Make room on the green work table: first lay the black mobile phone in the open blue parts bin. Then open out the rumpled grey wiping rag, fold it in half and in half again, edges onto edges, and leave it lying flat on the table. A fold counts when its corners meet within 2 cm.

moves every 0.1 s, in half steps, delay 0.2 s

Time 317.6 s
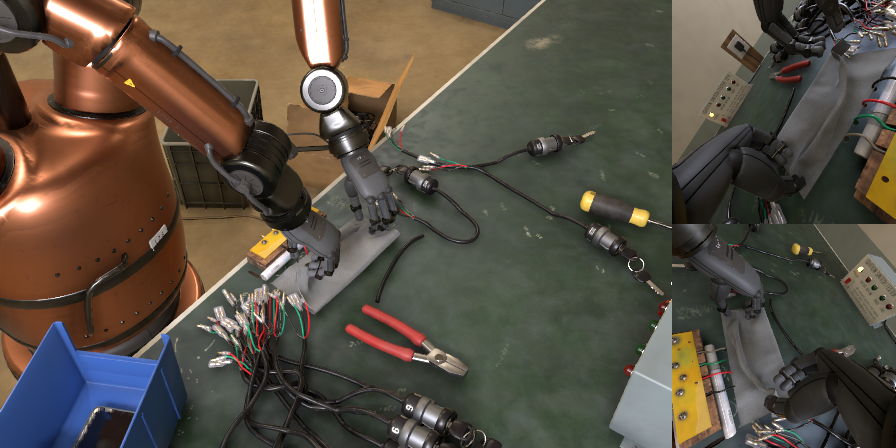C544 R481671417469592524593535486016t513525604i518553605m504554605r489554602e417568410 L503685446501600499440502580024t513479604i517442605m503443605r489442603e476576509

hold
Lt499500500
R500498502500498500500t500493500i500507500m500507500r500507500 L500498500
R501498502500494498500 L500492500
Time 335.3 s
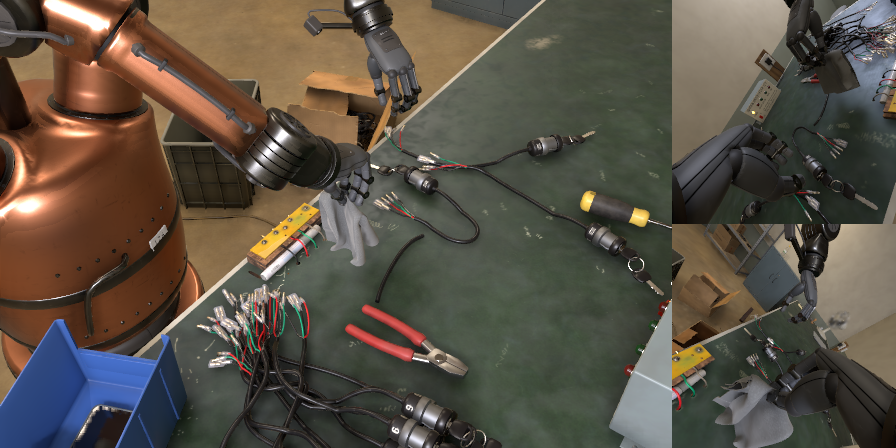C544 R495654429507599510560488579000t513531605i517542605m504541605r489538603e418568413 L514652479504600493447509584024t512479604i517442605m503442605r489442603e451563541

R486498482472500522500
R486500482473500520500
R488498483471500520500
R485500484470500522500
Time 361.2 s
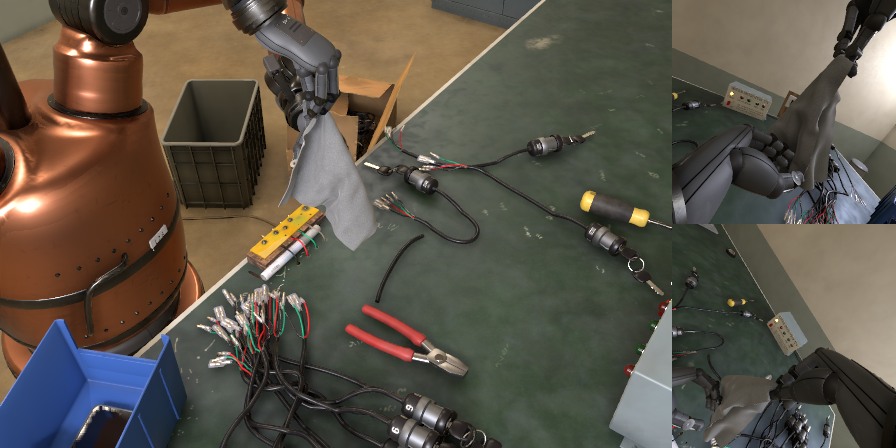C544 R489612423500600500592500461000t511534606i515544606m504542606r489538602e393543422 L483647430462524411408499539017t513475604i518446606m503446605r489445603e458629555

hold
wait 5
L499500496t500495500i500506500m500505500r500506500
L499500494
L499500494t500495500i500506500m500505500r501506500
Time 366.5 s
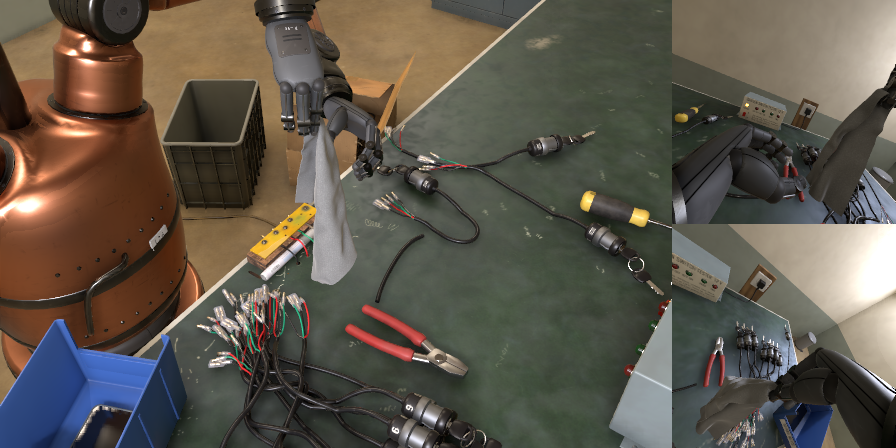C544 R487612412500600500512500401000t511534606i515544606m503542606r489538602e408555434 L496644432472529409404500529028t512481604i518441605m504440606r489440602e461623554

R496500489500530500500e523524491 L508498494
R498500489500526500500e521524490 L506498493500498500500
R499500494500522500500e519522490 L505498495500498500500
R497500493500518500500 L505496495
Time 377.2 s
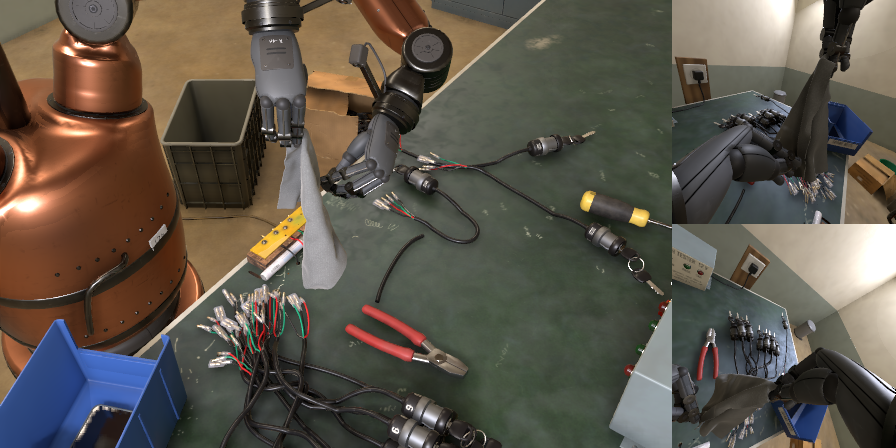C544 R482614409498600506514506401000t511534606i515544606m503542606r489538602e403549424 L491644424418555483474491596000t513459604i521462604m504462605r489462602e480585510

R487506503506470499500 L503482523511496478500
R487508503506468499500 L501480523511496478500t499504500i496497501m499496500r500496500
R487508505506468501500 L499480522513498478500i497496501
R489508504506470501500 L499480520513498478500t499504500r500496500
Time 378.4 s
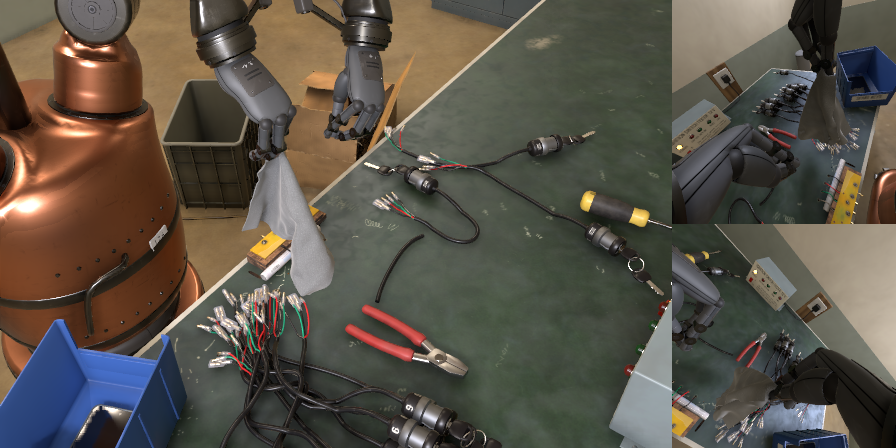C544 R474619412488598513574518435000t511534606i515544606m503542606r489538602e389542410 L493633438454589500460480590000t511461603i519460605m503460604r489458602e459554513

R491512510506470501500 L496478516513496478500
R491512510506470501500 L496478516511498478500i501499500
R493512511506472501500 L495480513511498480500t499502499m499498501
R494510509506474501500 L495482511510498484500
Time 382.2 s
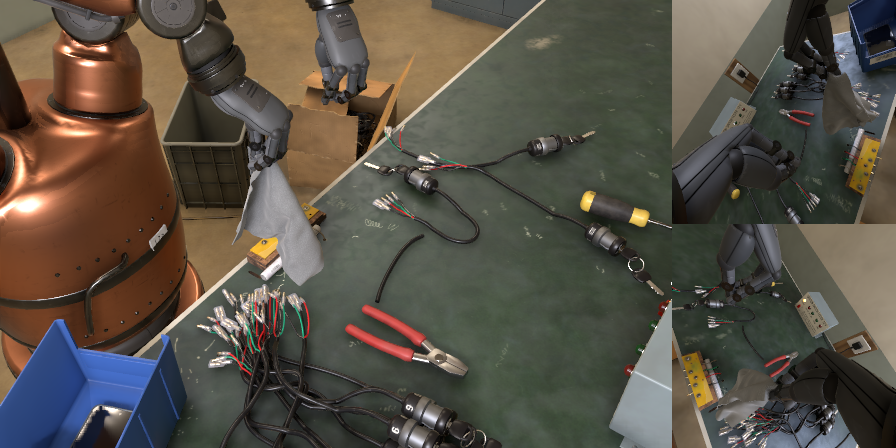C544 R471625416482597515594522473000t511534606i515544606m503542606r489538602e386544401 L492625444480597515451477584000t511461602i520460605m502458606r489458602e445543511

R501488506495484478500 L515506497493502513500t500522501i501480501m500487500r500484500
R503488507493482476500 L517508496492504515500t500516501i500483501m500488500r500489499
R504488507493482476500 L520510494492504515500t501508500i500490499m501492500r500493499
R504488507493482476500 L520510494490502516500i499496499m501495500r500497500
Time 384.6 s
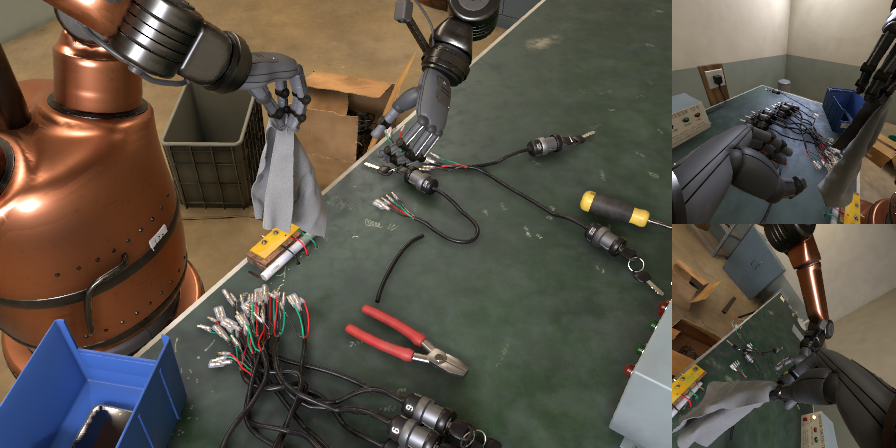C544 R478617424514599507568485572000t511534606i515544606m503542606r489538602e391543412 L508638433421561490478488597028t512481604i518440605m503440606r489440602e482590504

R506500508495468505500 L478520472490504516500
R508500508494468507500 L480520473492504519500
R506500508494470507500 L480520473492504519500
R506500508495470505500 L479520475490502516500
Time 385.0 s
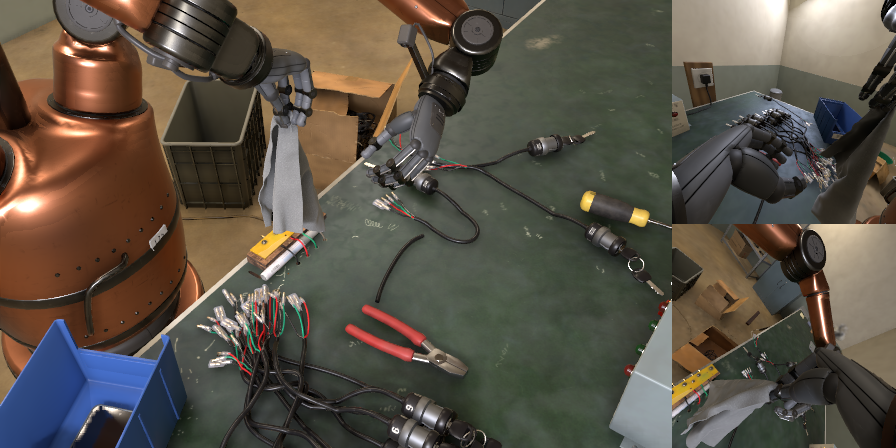C544 R479617426509599505550491586000t511534606i515544606m503542606r489538602e398547413 L504642427414550489483493598028t512481604i518440605m503440606r489440602e484598500

R506498508495470505500 L481518477491502514500
R506498508495470505500 L482516479493502513500
R506500510495472505500 L486514480495502513500
R504500507497478505500 L489512485495502511500
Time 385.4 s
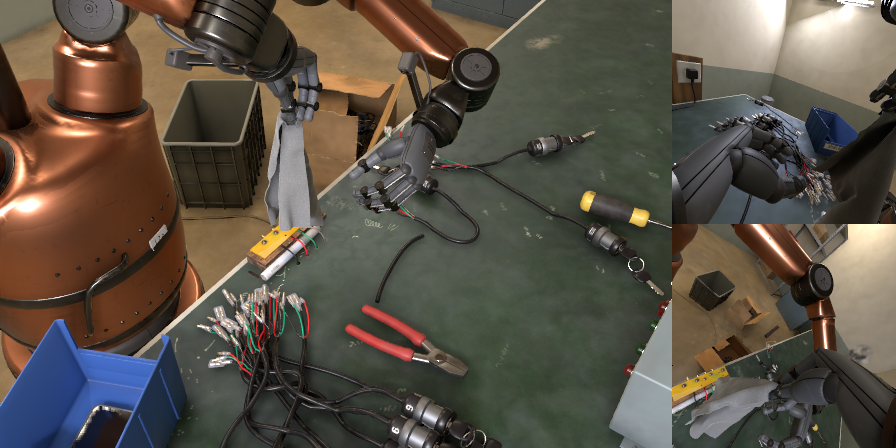C544 R481617427504600502530497595000t511534606i515544606m503542606r489538602e404552413 L500646421408538488486497599028t512481604i518440605m503440606r489440602e485605497

R503500505497482503500 L491508488494502507500
R501500502498488501500 L492504492497502503500
hold
L498500500
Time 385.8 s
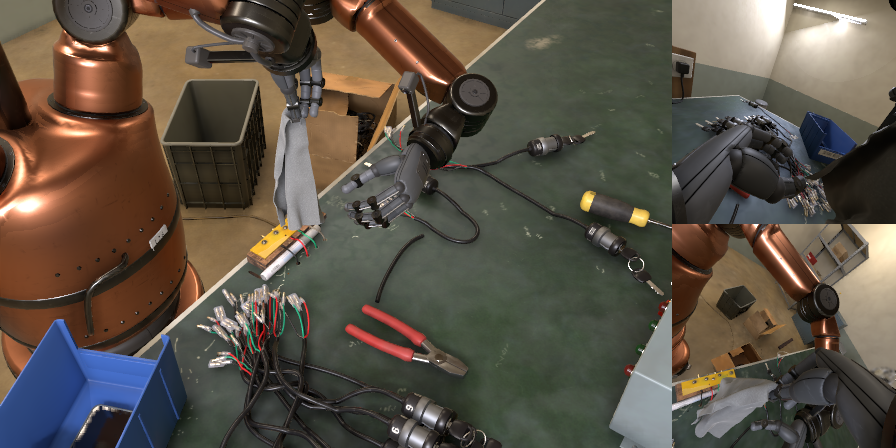C544 R482617428500600500514500599000t511534606i515544606m503542606r489538602e409556414 L498648418406532488487500599028t512481604i518440605m503440606r489440602e486609495

L500500500
hold
hold
hold
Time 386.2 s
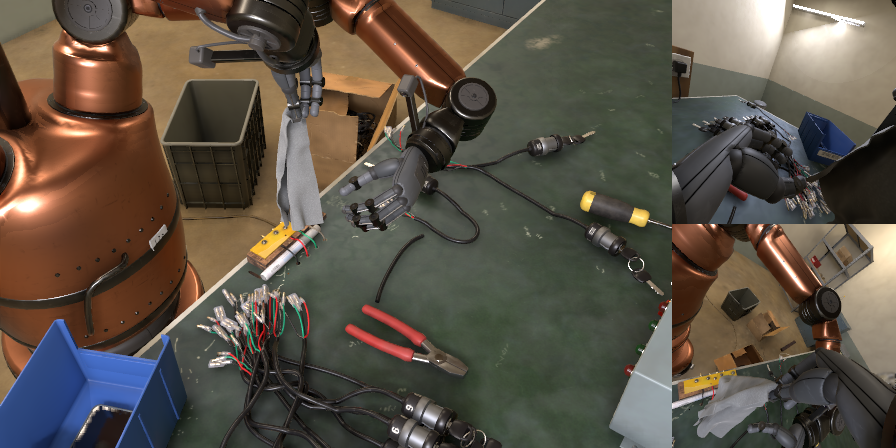C544 R482617428500600499513501599000t511534606i515544606m503542606r489538602e409557414 L497648418406531488488500599028t512481604i518440605m503440606r489440602e486609495

hold
hold
hold
hold
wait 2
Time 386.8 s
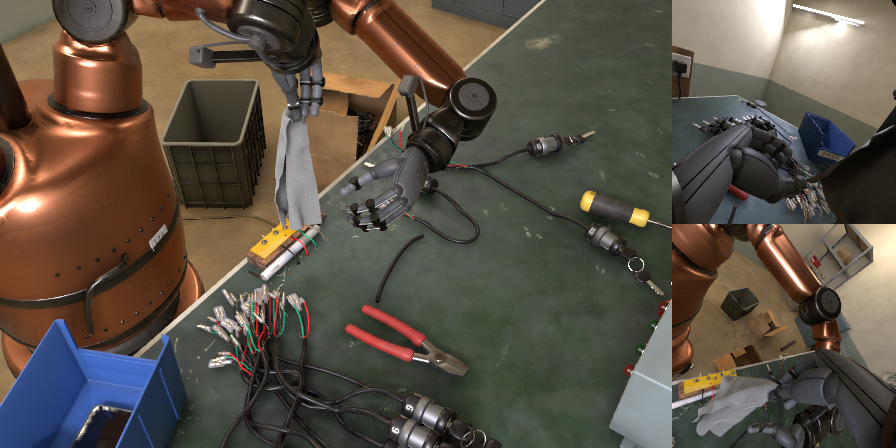C544 R482617428500600499513500599000t511534606i515544606m503542606r489538602e409557414 L497648418406531488488500599028t512481604i518440605m503440606r489440602e486609495

hold
hold
hold
hold
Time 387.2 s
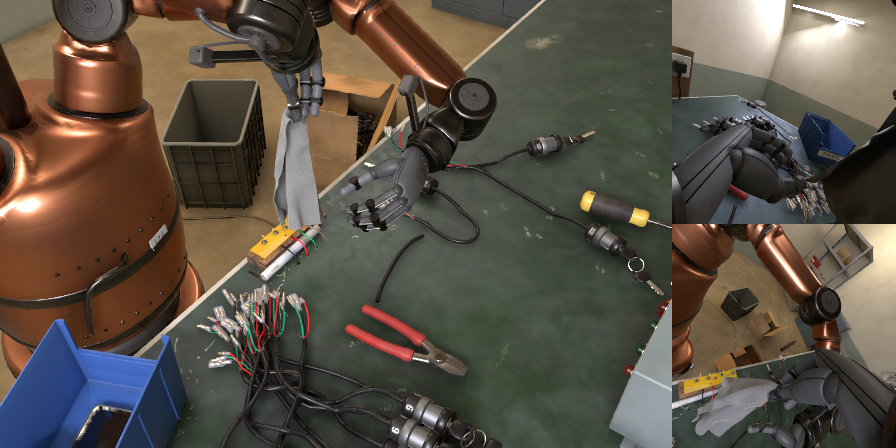C544 R482617428500600499513501599000t511534606i515544606m503542606r489538602e409557414 L497648418406531488488500599028t512481604i518440605m503440606r489440602e486609495

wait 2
L482504500t500498500i500501500m501502500r500503500
L466508498t501492499i500504500m501503499e500494527
L457508498t500497500i500501500m500502500
L457508498t501491498i500505499m500503499
L459508499500498502500t500499500i500501500m500501500
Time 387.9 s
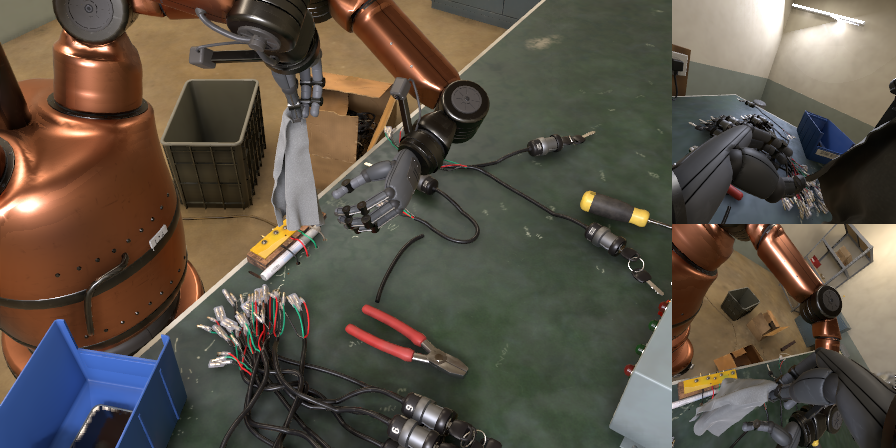C544 R482617428500600499513500599000t511534606i515544606m503542606r489538602e409557414 L493650417406531488488500599023t513478604i518442605m504442605r489443602e485608499

L466508498t500493498i500504499m500503499r500502500
L482504500t499504501i500499500m500500501r501500500
L494500501m500499500r500499500
Li500498501r500499500
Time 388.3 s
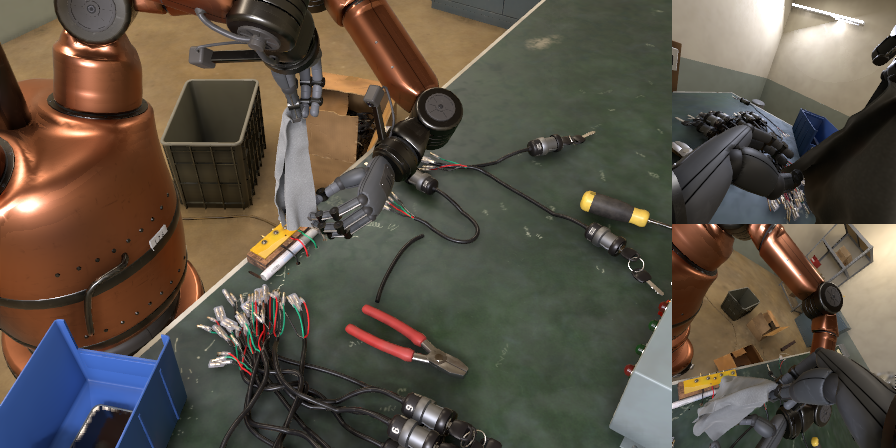C544 R482617428500600499513501599000t511534606i515544606m503542606r489538602e409557414 L485651417406530488487500599015t513473603i518445605m504444605r489444602e485607502

hold
hold
hold
hold
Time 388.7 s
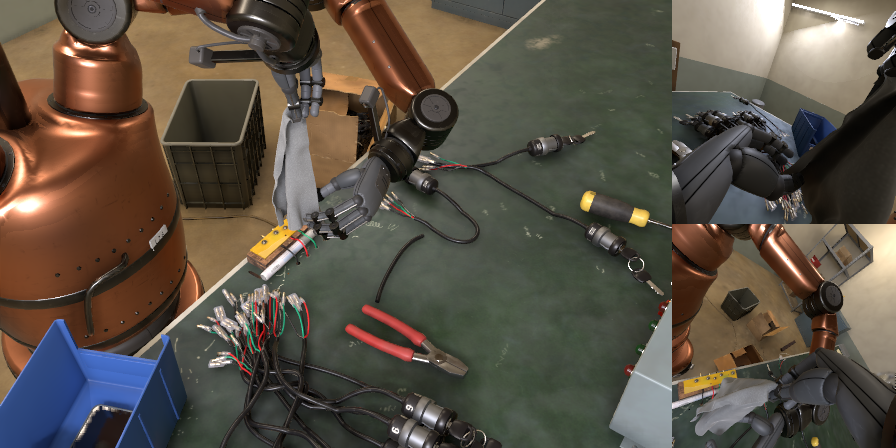C544 R482617428500600499513501599000t511534606i515544606m503542606r489538602e409557414 L485651417406530487487500599022t512477604i518443605m504443605r489443602e485606503

hold
hold
hold
hold
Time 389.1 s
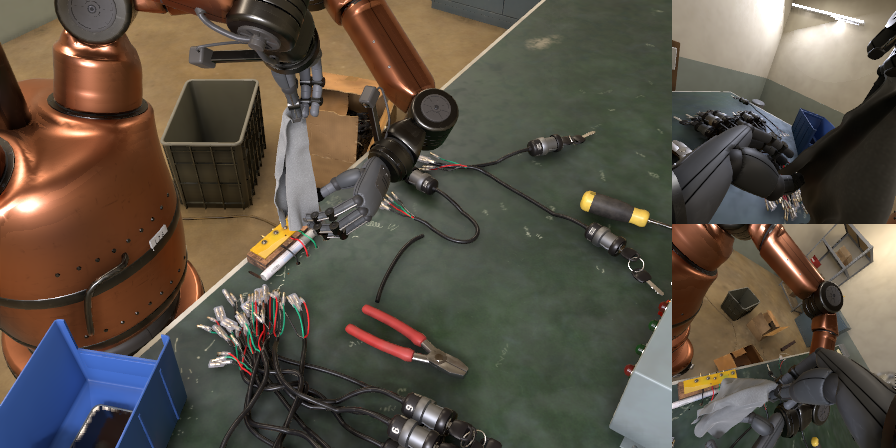C544 R482617428500600499513501599000t511534606i515544606m503542606r489538602e409557414 L485651417406530487487500599022t512477604i518444605m504443605r489443602e485606503

hold
hold
hold
hold
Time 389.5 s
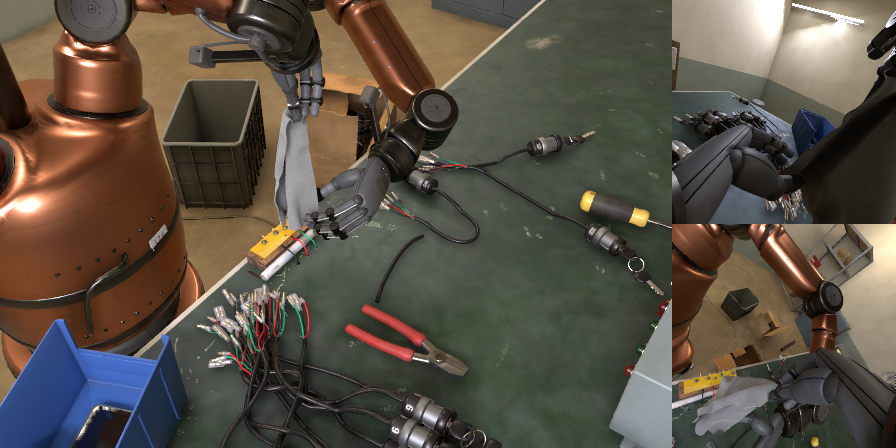C544 R482617428500600499513501599000t511534606i515544606m503542606r489538602e409557414 L485651417406530488487500599022t512477604i518444605m504443605r489443602e485606503

hold
Lt500495500i500505500m500504500r500505500
hold
Li500505500m500504500r500505500
Lt500496500i500506500m500504500r500505500
Lt500496500i500505500m500504500r500505500
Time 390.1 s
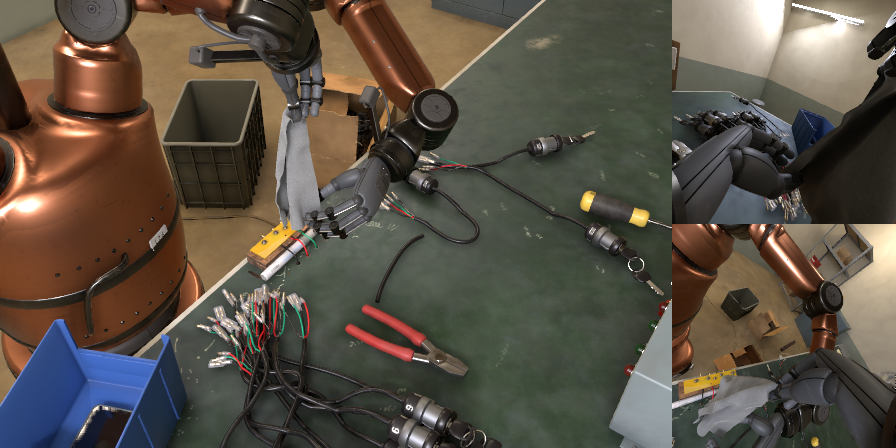C544 R482617428500600499513501599000t511534606i515544606m503542606r489538602e409557414 L485651417406530488487500599014t512474604i518448605m504446605r489447602e485606503

Li500506500m500504500r500505500
Lt500496500i500506500m500504500r500506500
Lt500496500i500506499m500504500r500506500
Lt500496500i500506499m500504500r500506500
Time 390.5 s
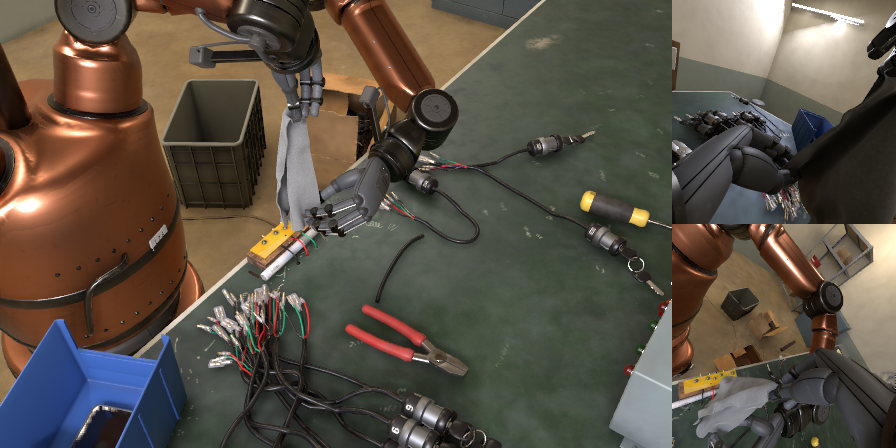C544 R482617428500600499513501599000t511534606i515544606m503542606r489538602e409557414 L485651417406530488487500599005t512470604i518453606m504451605r489453602e485606503

Lt500496500i500506498m500505500r500506500
Lt500495500m500505500
Lt500493499m500505500
Lt501498499m500505500
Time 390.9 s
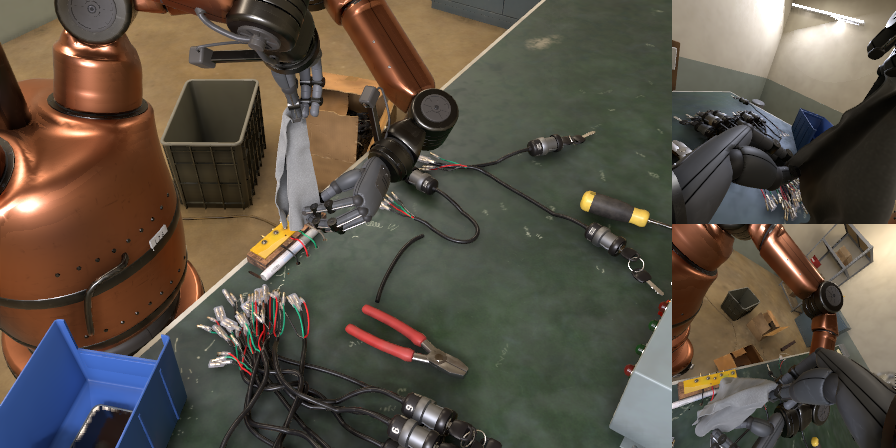C544 R482617428500600499513501599000t511534606i515544606m503542606r489538602e409557414 L485651417406530488487500599000t512468605i518457606m504455605r489460603e485606503

Lt501494498i499501499m500501499
Lt502487496i499505498m500503498
Lt503480493i498508497m500504497
Lt503478492i498511496m501506497
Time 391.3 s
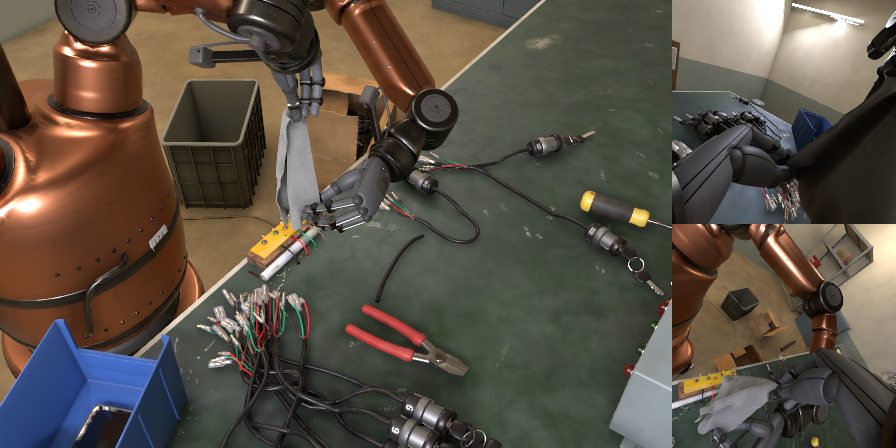C544 R482617428500600499513501599000t511534606i515544606m503542606r489538602e409557414 L485651417406530487487500599000t512468605i518458605m503458606r489461603e485606503

Lm501506497
hold
hold
hold
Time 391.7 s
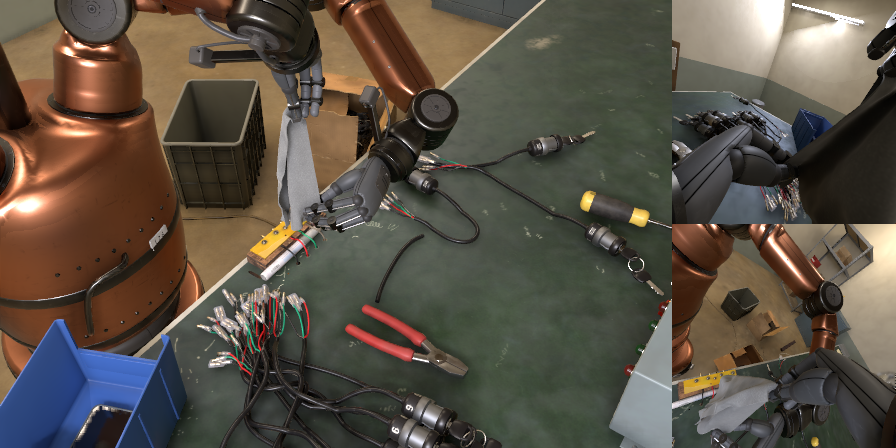C544 R482617428500600499513501599000t511534606i515544606m503542606r489538602e409557414 L485651417406530487487500599000t510466605i515457606m504457606r489461603e485606503

hold
hold
hold
hold
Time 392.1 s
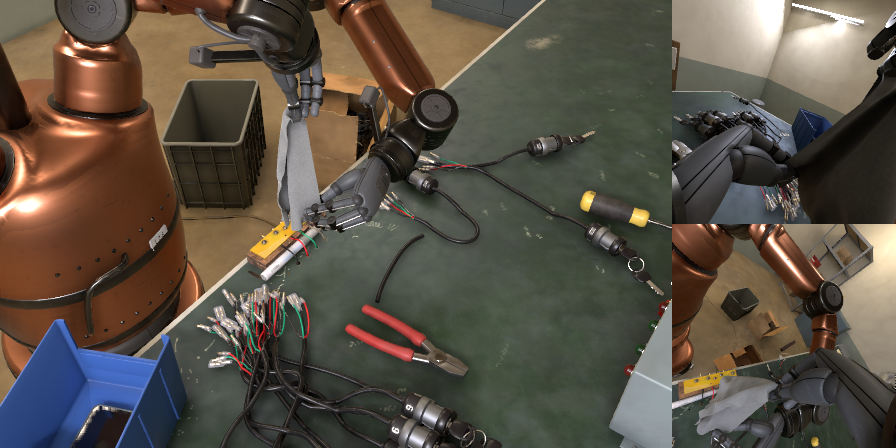C544 R482617428500600499513501599000t511534606i515544606m503542606r489538602e409557414 L485651417406530488487500599000t510466605i515457606m504457606r489461603e485606503

R501500506500508500500 L513496507500500490500
R503502513500518500500 L525490516502500482500
R504502519500524500500e487484520 L536486523503500476500
R507504524500528500500 L539484526502502472500
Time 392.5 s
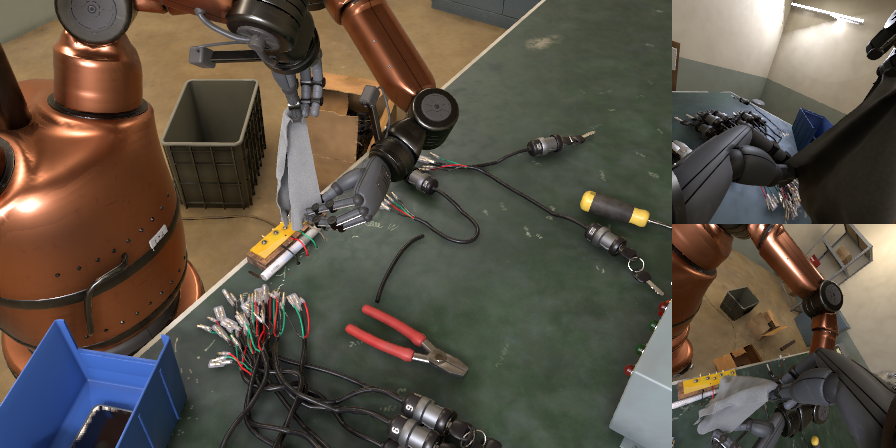C544 R482618429500600500517500598000t511534606i515544606m503542606r489538602e408555415 L487651418407535488487500599000t510467605i515457606m504456606r489461603e485604503

R509506525500530500500 L543482528503502470500
R509506523500532500500 L543482528503500470500
R509506523500532498500 L541482528505500470500
R509508523500532498500 L540480530505500470500
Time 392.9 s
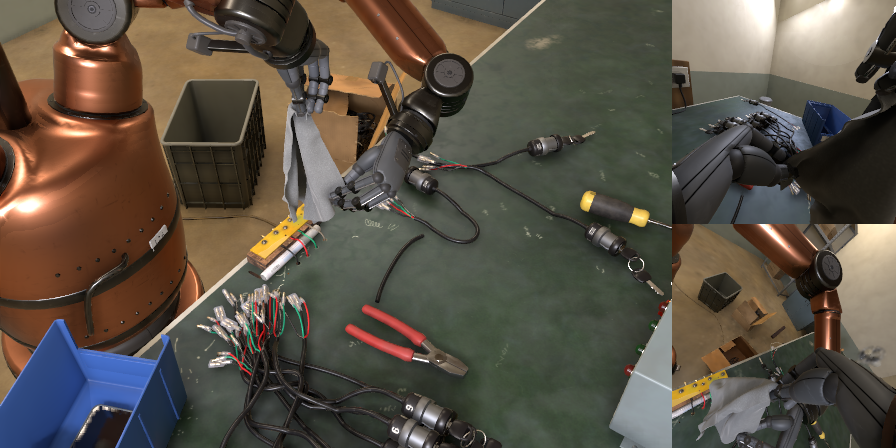C544 R483619434500600500538500593000t511534606i515544606m503542606r489538602e405552419 L496648424416553489487500599000t510467605i515457606m504456606r489461603e484597505

R511510523500532500500 L540480530503500470500
R513508524500532500500 L540480530503500468500
R513510524500532500500 L538480531505500468500
R513510522500532498500 L536480531505500470500
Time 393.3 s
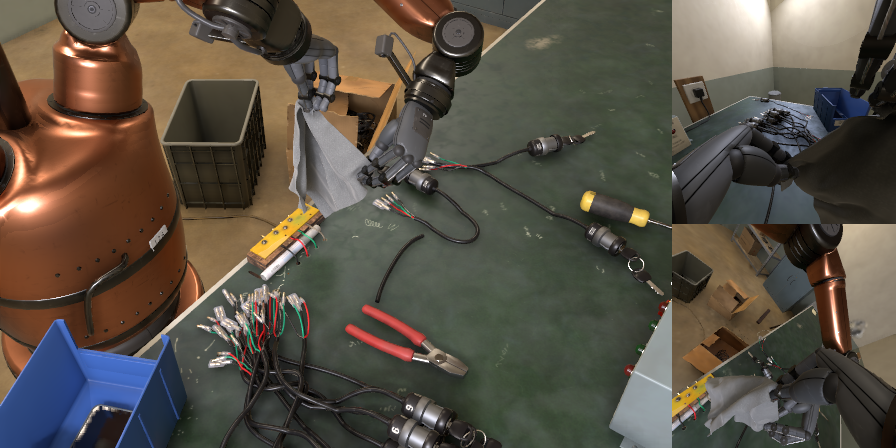C544 R486621439500600500559500581000t511534606i515544606m503542606r489538602e403550424 L505645430430571491487500599000t510467605i515457606m504456606r489461603e481589507

R515510522500532498500 L536480531503500470500
R515510524500532500500e498500543 L536480531503500468500
R515512524500532500500 L536478531505502468500
R517512523498532500500 L534478530505502470500
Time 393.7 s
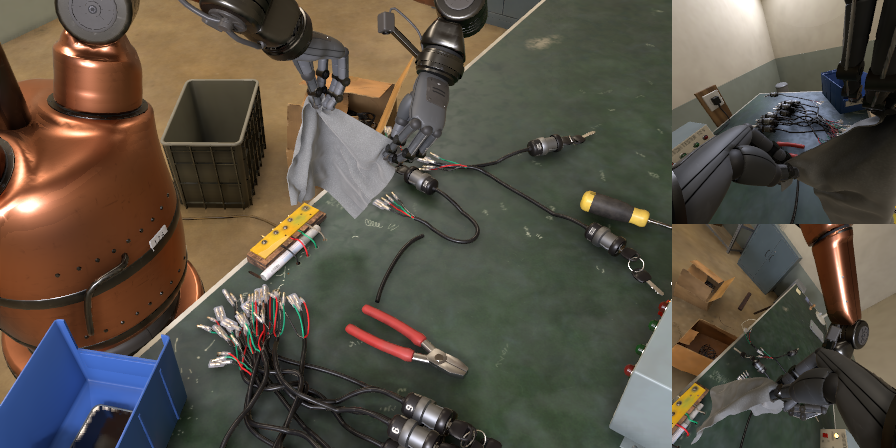C544 R489623444500600500577499564000t511534606i515544606m503542606r489538602e402549431 L514641437448585493487500599000t510467605i515457606m504456606r489461603e478582510

R518512519498532500500 L532480530503500470500
R517514523500532500500 L532478532503500468500
R517514523500532498500 L531476534503500468500
R520514521500530498500 L530478532505500470500t504478491
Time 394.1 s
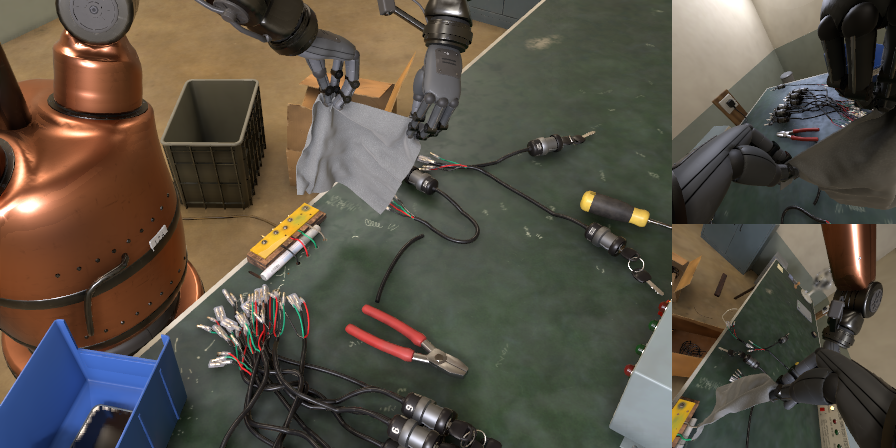C544 R493626448500600500590500544000t511534606i515544606m503542606r489538602e403551441 L522637444469595496488500599000t510467605i515457606m504456606r489461603e474575514

R520514519500528500500 L528480529504500472500
R518512519500526500500 L525482524504500474500
R513510515500522500500 L518484521503500478500
R510508511500518500500 L511488515501500486500
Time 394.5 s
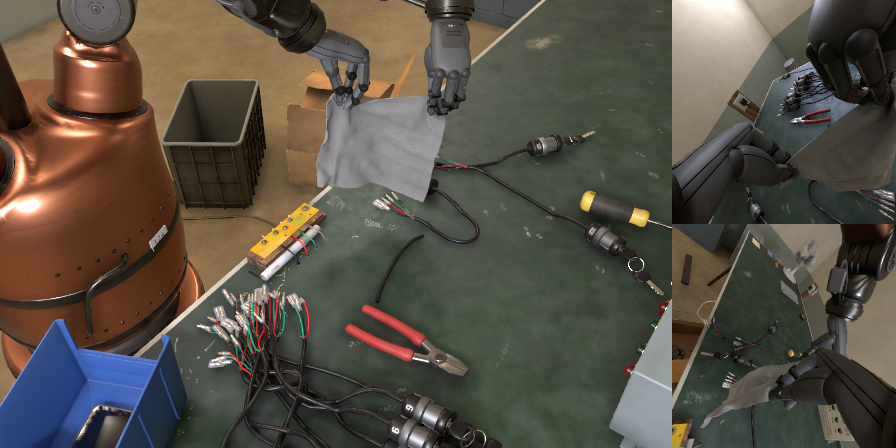C544 R497629453500600500597500523000t511534606i515544606m503542606r489538602e404555451 L529633451491600499488500599000t510467605i515457606m504456606r489461603e470570517

R505504505 L506494508500500492500
hold
L500498500
hold
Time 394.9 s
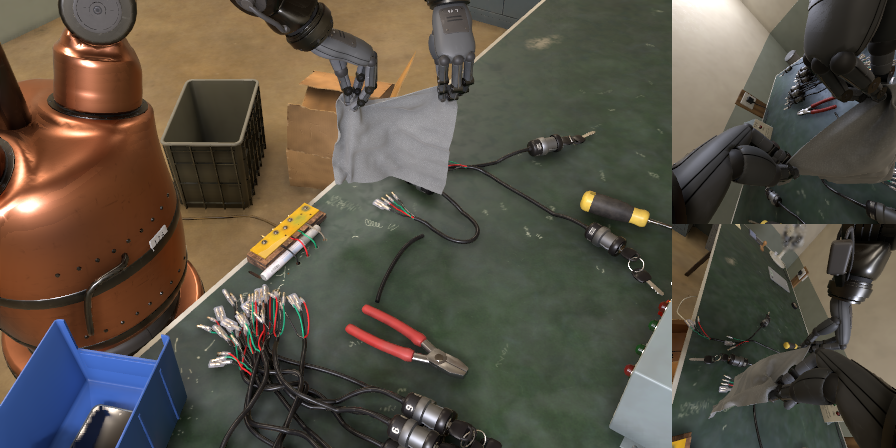C544 R499631455500600500599500513000t511534606i515544606m503542606r489538602e404558455 L531631453501600500488500599000t510467605i515457606m504456606r489461603e469568518

hold
hold
hold
hold
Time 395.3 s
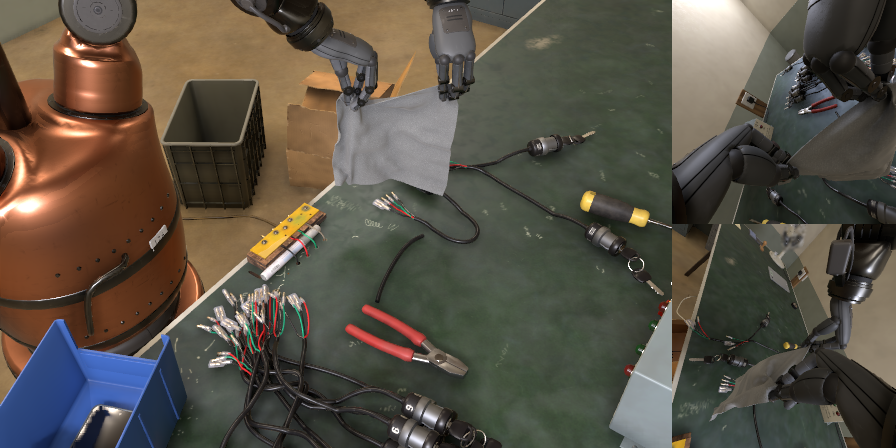C544 R499631455500600500599500513000t511534606i515544606m503542606r489538602e404557455 L531631453501600500487500599000t510467605i515457606m504456606r489461603e468568518

hold
hold
hold
hold
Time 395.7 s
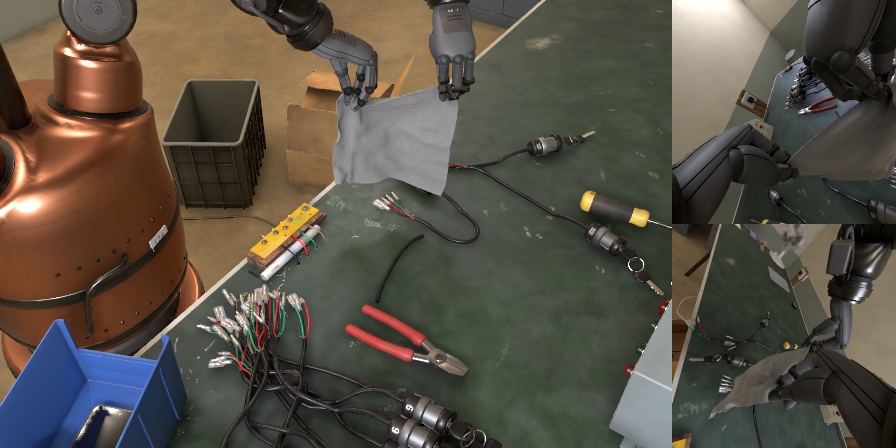C544 R499631455500600500599500513000t511534606i515544606m503542606r489538602e404557455 L531631453501600500487500599000t510467605i515457606m504456606r489461603e468568518

hold
hold
hold
hold
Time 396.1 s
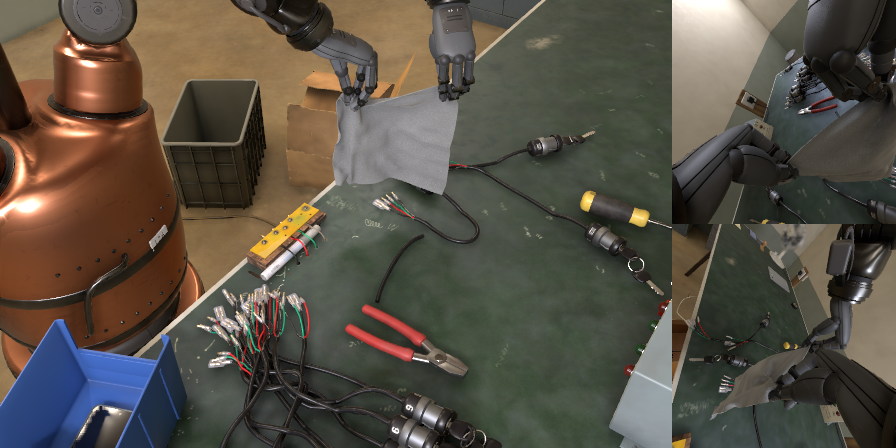C544 R499631455500600500599500513000t511534606i515544606m503542606r489538602e404557455 L531631453501600500487500599000t510467605i515457606m504456606r489461603e468568518

hold
hold
hold
hold
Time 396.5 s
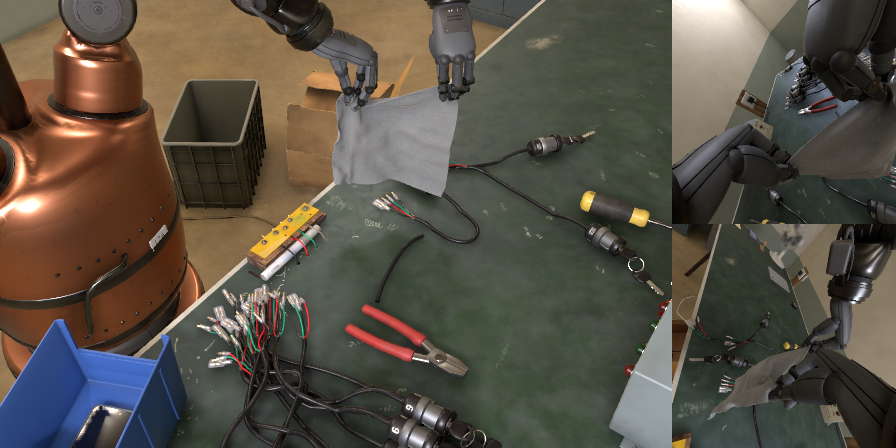C544 R499631455500600500599500513000t511534606i515544606m503542606r489538602e404557455 L531631453500600500487500599000t510467605i515457606m504456606r489461603e468568518

hold
hold
hold
hold
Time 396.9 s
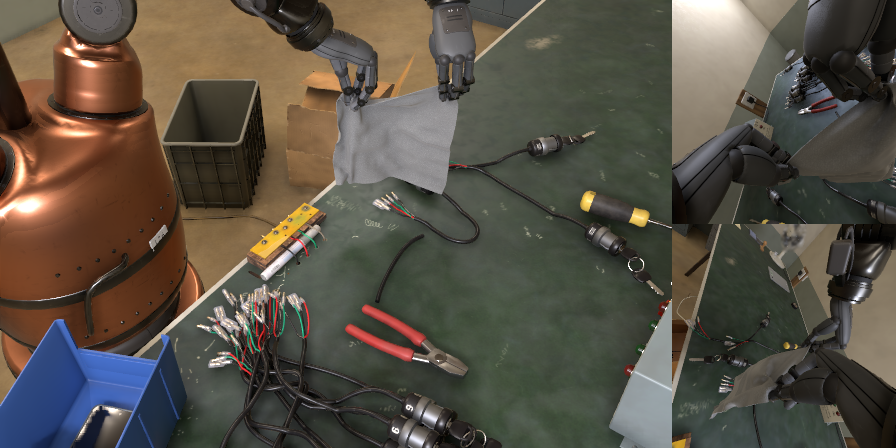C544 R499631455500600500599500513000t511534606i515544606m503542606r489538602e404557455 L531631453501600500487500599000t510467605i515457606m504456606r489461603e468568518

hold
hold
hold
hold
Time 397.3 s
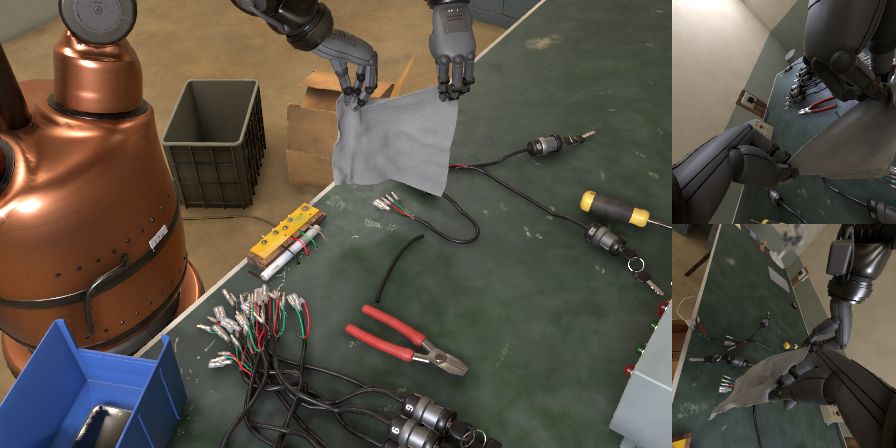C544 R499631455500600500599500513000t511534606i515544606m503542606r489538602e404557455 L531631453501600500487500599000t510467605i515457606m504456606r489461603e468568518

hold
hold
R501524496 L499522496
R500548490 L500546492
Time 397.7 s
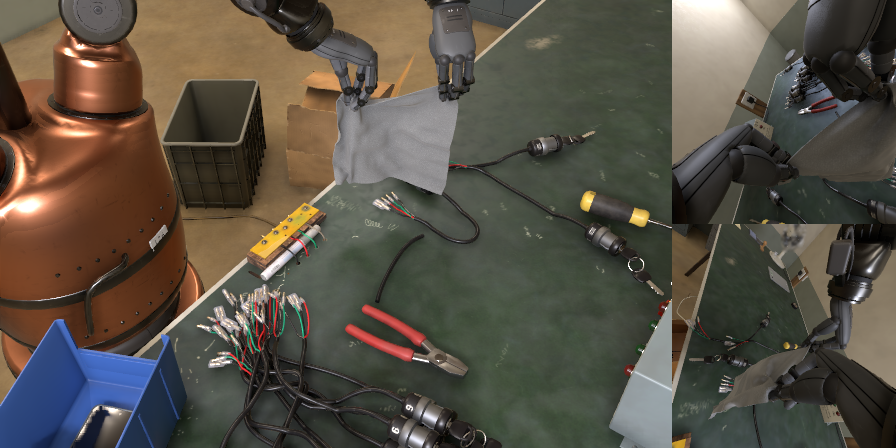C544 R499631455500600500599500513000t511534606i515544606m503542606r489538602e404557455 L531631453500600500487500599000t510467605i515457606m504456606r489461603e468568518

R503560480 L500560484
R502560474 L498560473500500502500
R499552461498502500500 L495550458
R496540446e520506459 L496538446
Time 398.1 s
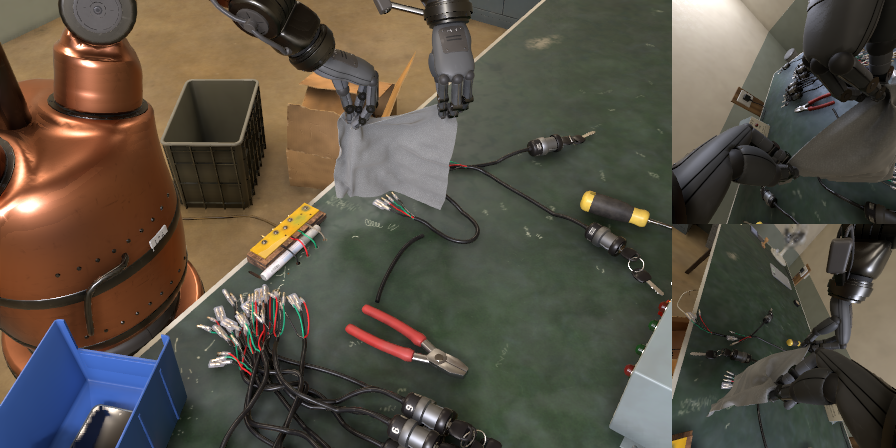C544 R500641452500600500599500513000t511534606i515544606m503542606r489538602e409560451 L531641451500600500487500599000t510467605i515457606m504456606r489461603e472573517

R496528437500500500500e517500446 L496528437
R495524433e514500438 L496524436
R495526433e515502436 L496524436
R496528437e513506435 L496528437
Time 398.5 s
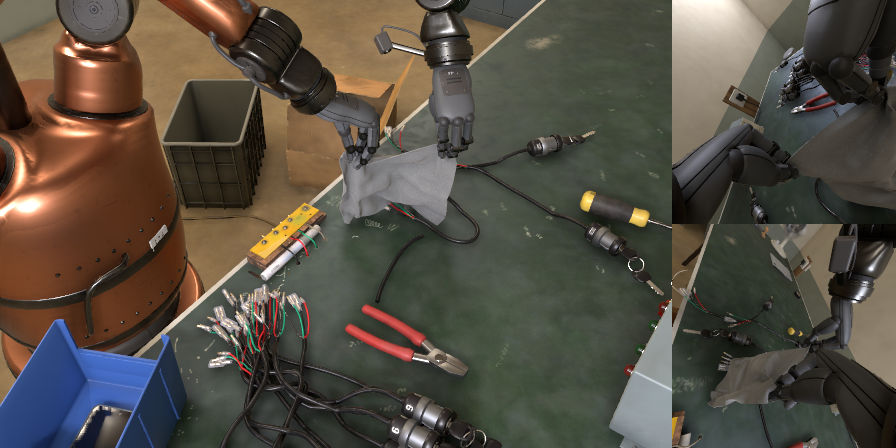C544 R499649441500600499599500513000t511534606i515544606m503542606r489538602e413561440 L531649439499600500487500599000t510467605i515457606m504456606r489461603e476577509

R496532439e513510435 L496532437
R496536439e513516435 L496536439
R495536441e511518435 L497536442
R495538441e509522434 L497538444500500498500
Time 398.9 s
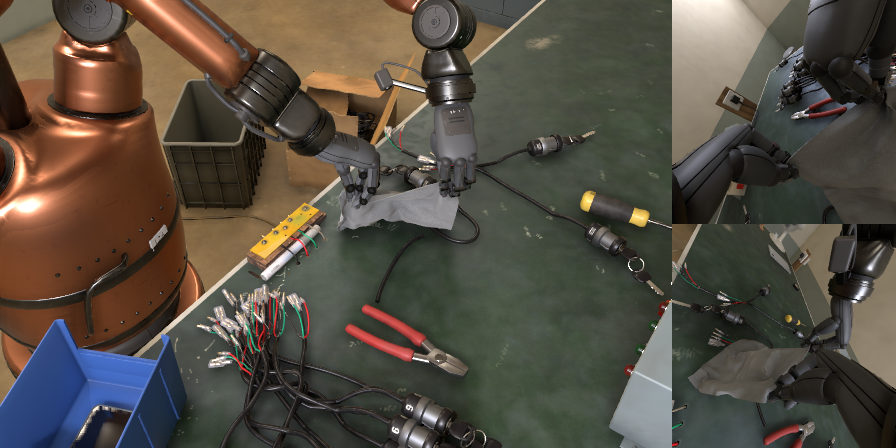C544 R499656427500600499599500513000t511534606i515544606m503542606r489538602e416563426 L530656425499600500487500599000t510467605i515457606m504456606r489461603e480583499

R495540443 L497540444
R496542446 L496542446
R496544448 L496542446
R496544448 L496542448
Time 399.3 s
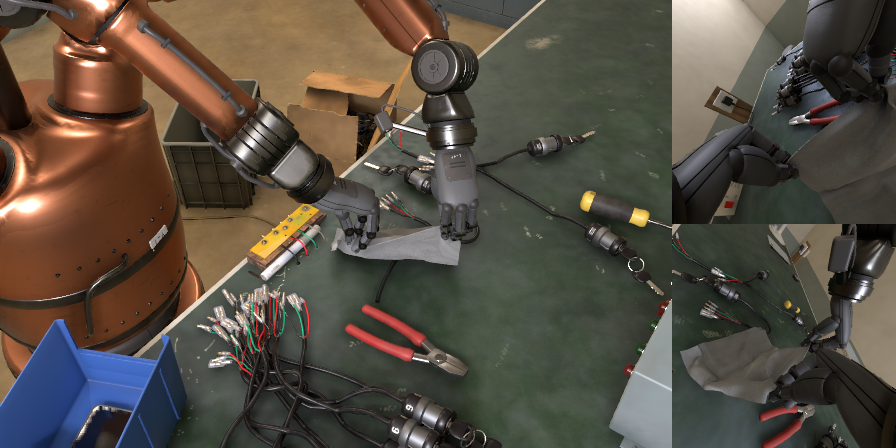C544 R498664414500600499599500513000t511534606i515544606m503542606r489538602e418568412 L529664413500600500487500599000t510467605i515457606m504456606r489461603e482590489

R496538454 L494538454
R496532464 L496530464
R498516481 L498516481
R499504494
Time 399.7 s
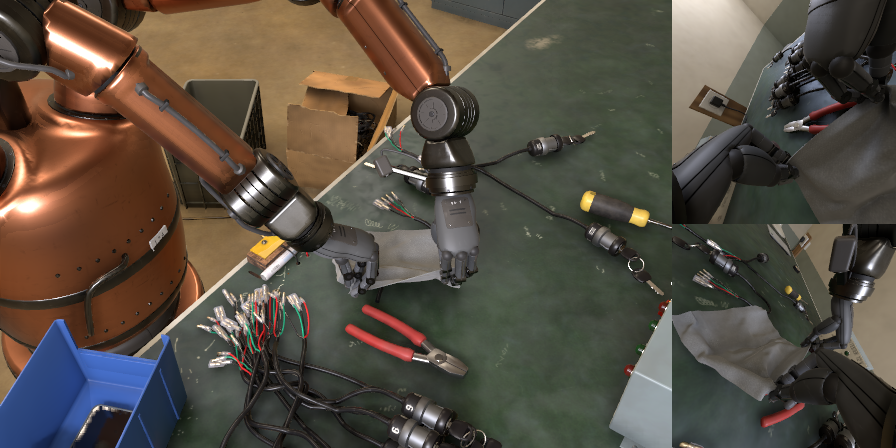C544 R498673404500600499599500513000t511534606i515544606m503542606r489538602e419575401 L529673402500600500487500599000t510467605i515457606m504456606r489461603e482598480

hold
hold
hold
hold
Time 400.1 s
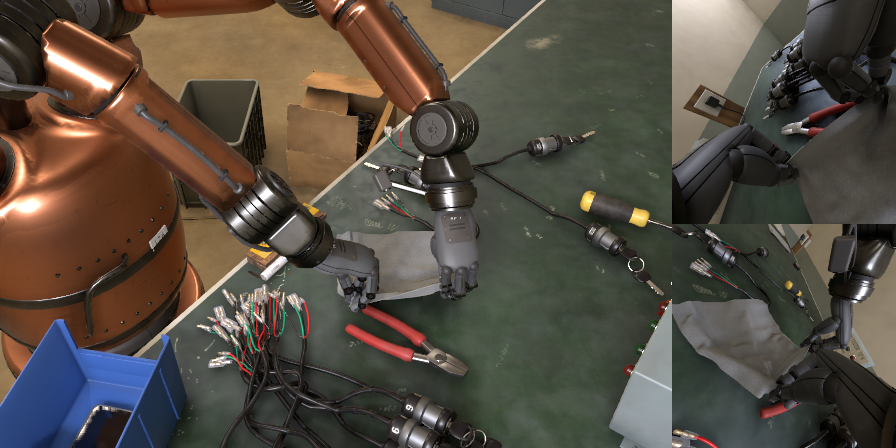C544 R498675402500600499599500513000t511534606i515544606m503542606r489538602e419576401 L528675401500600500487500599000t510467605i515457606m504456606r489461603e482598479

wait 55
Lt504479492
Lt504487495i502506498m500501498r500496500
Lt503501498i502495500m500493499r500491500
Lt502510499i502490500m500489499r499485500
Lt502511499i501486500m500488500r500488500
Li501486499m500493500
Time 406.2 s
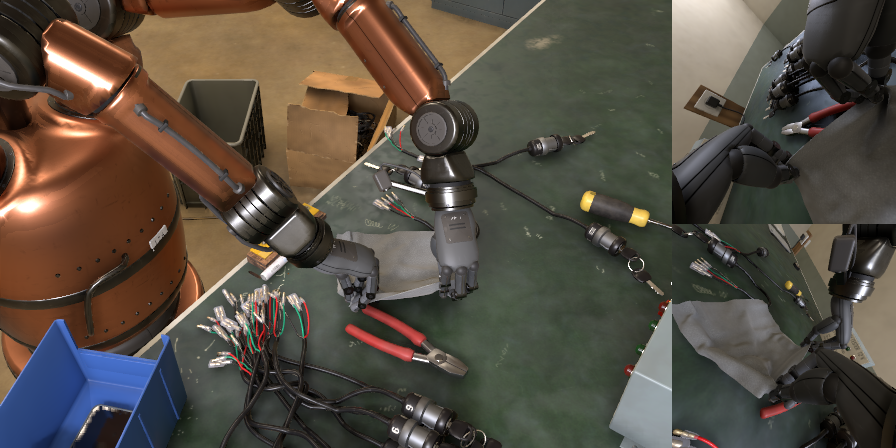C544 R498675402500600499599500513000t511534606i515544606m503542606r489538602e419576401 L529675401500600500487500599003t512468604i517455606m504451605r489454602e482598479

Lt500505500i501493499r501495500
Lt500501500
Li500501500
hold
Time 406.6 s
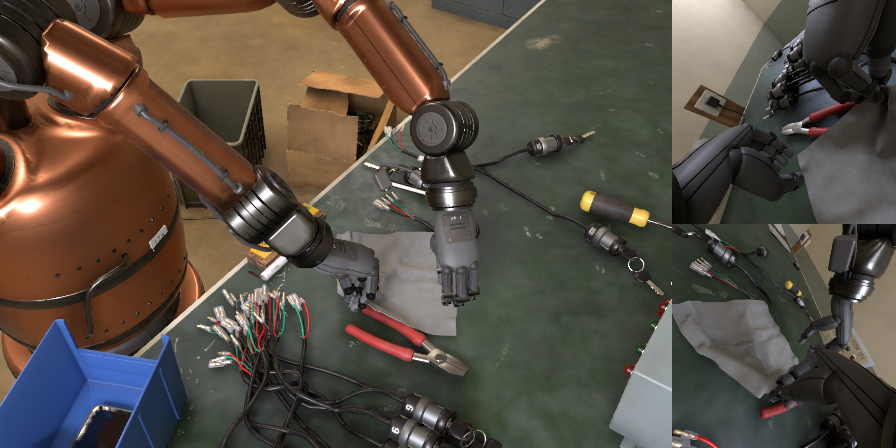C544 R498675402500600499599500513000t511534606i515544606m503542606r489538602e419576401 L529675401500600500487500599021t513477604i518443605m504444605r490445602e482598479

L500494500
L500476500
R500500500502498500500 L499454504
L494440519500496500500
R498500500500496500500 L491436531500490500500
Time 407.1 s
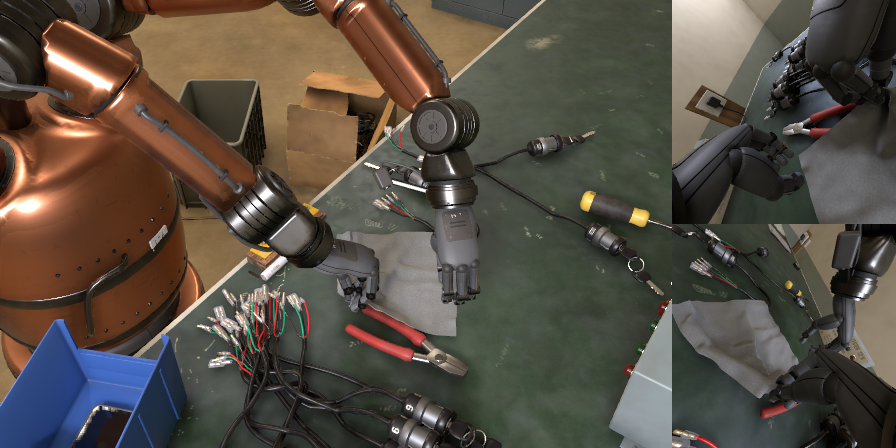C544 R498675402500600499599500513000t511534606i515544606m503542606r489538602e419576400 L529671401500600500487500599020t513477604i518444605m504444605r490444602e482595480

L490452535500480500500
R500498500500494500500 L488472534500470500500
R500498500500494500500 L485484540498466500500
R498500500500494500500 L483486545498464500500
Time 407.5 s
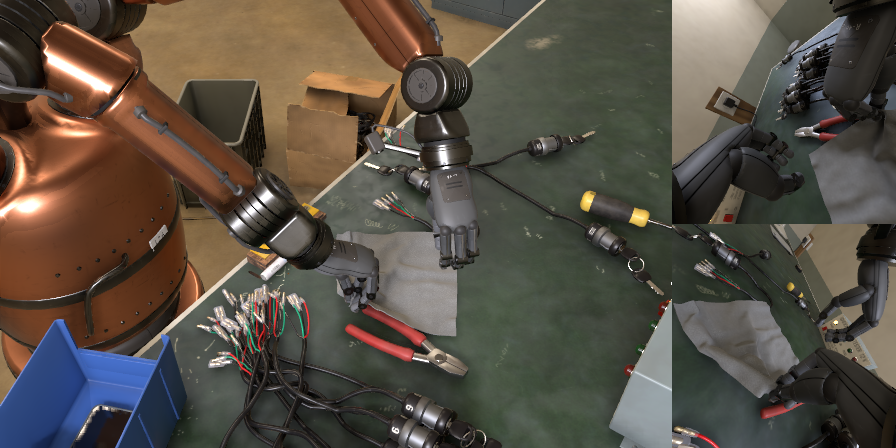C544 R497675402500600500599500516000t511534606i515544606m503542606r489538602e419576400 L527660407500600500476500597020t513477604i518444605m504444605r490444602e478581486

R498500501500494500500 L482488551500464500500
R500500500500492500500 L478490550500464500500
R500498500500492500500 L477496548498464500500
R500498500500492500500 L473502545498466500500
